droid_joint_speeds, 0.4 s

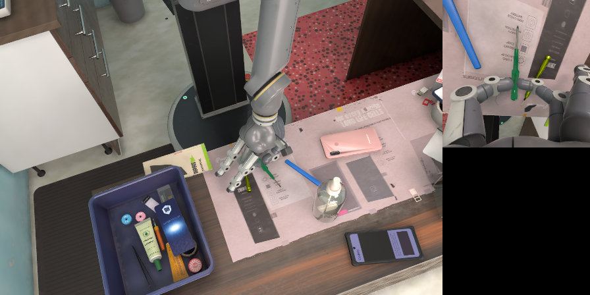R joints -18 50 -20 119 61 8 19, 552 -41 19, 18 -14 -97, 20 -96 18, 5, tips 0 -18 157, 30 113 166, 0 11 160, -30 114 166. Torso joints 806. Camera 998 -197 930, -51 7 -86, 31 95 -11

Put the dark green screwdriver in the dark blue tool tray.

[-0.19, -0.09, -0.22, 0.05, -0.14, 0.19, 0.08, 1.00, 0.000, 0.009, -0.001, 0.000, -0.020, 0.014, 0.000, -0.012, -0.003, 0.000, -0.014, 0.010, 0.000]
